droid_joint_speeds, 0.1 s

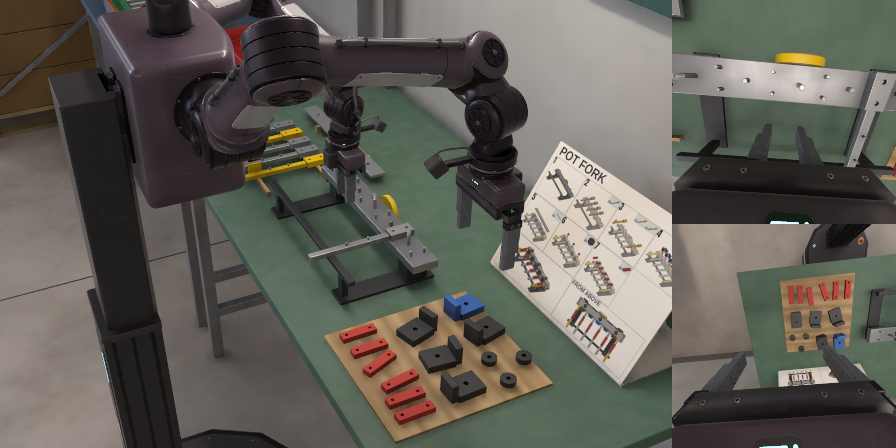R joints 1 131 -8 106 -71 37 110, 383 -476 365, 0 0 -100, 0 100 0, 110. L joints 93 33 -114 108 -68 -5 -16, 417 121 113, 0 0 -100, 1 -100 0, 33. Torso joints 858. Base. Camera -221 -1352 1084, 32 77 -55, 92 -40 -3

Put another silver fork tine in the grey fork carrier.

[0.00, 0.00, 0.00, 0.00, 0.00, 0.00, 0.00, 0.00, 0.09, 0.76, -0.16, 0.20, 0.06, -0.06, -0.59, 0.70, 0.000, 0.000, 0.000, 0.00]
